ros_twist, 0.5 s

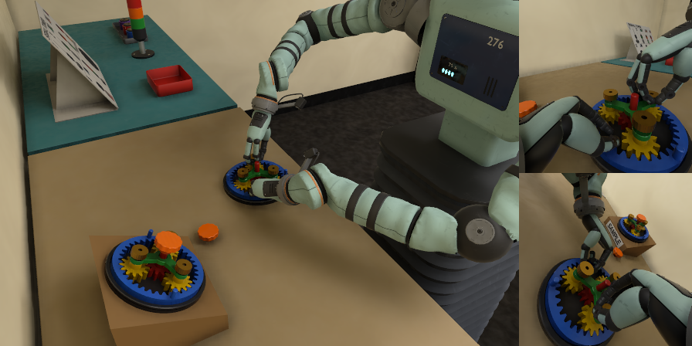R 404 -259 51, 0 0 -100, 82 57 -1, 4, tips 17 34 101, 17 45 102, 3 57 105. L 430 -176 16, -29 -63 -72, -90 43 -2, 0, tips 14 -31 104, 13 -49 106, 5 -37 62. Base. Camera 765 490 620, -35 -72 -60, -90 44 0

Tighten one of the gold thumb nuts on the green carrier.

right_twist: {linear: {x: 0.002, y: 0.001, z: -0.001}, angular: {x: 0.00, y: -0.01, z: -1.22}}
right_gripper: {position: 0.000}
right_thumb: {thumb_x: 0.002, thumb_y: 0.005, thumb_z: -0.001}
right_index: {index_x: 0.001, index_y: -0.006, index_z: -0.002}
right_middle: {middle_x: 0.000, middle_y: -0.006, middle_z: -0.002}
left_twist: {linear: {x: 0.001, y: 0.001, z: 0.000}, angular: {x: 0.00, y: 0.00, z: 0.00}}
left_gripper: {position: 0.003}
left_thumb: {thumb_x: -0.003, thumb_y: -0.001, thumb_z: -0.001}
left_index: {index_x: 0.000, index_y: 0.000, index_z: 0.000}
left_middle: {middle_x: 0.000, middle_y: 0.000, middle_z: 0.000}
cmd_vel: {linear: {x: 0.000, y: 0.000}, angular: {z: 0.000}}
